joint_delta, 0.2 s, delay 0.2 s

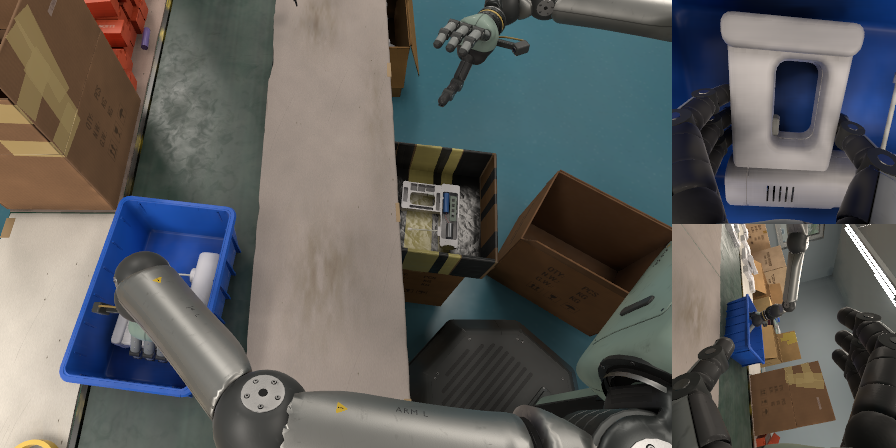R joints 70 56 -80 82 -15 74 73, 566 -152 1052, -17 98 6, 16 -3 99, 100, tips 0 -59 145, 23 58 147, 0 58 147, -23 57 147. L joints 93 42 -124 53 -57 10 -125, 669 509 779, 17 13 -98, 62 -79 0, 90, tips 0 55 145, 23 -53 147, 0 -53 147, -23 -53 147. Torso joints 673. Camera 293 411 1686, 29 -30 -91, -70 -71 1

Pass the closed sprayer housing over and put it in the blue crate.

R500500500500500500500501t500500500i500500500m500500500r500500500 L500502501502501500500504t500504500i500497500m500497500r500497500
